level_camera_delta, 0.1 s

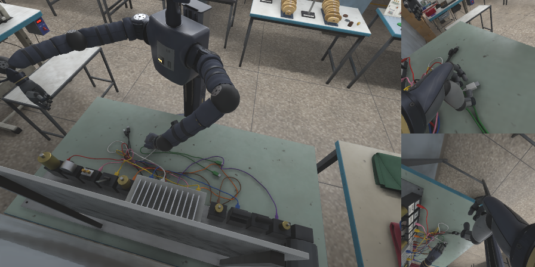R -679 709 619, 84 34 -41, -31 94 15, 10, tips 18 29 107, 18 65 108, 6 43 74, -10 41 66, -22 40 59. L -170 849 517, 13 97 23, 88 0 -47, 14, tips 17 -27 107, 17 -67 107, 6 -44 74, -10 -40 66, -22 -39 59. Base. Camera 862, 4 82 57, 100 -5 0

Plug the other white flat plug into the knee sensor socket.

R500500500t500500499i500501500m500500500r500500500l500500500 L500502500500500500499t499500501i500500500m500500500r500500500l500500499
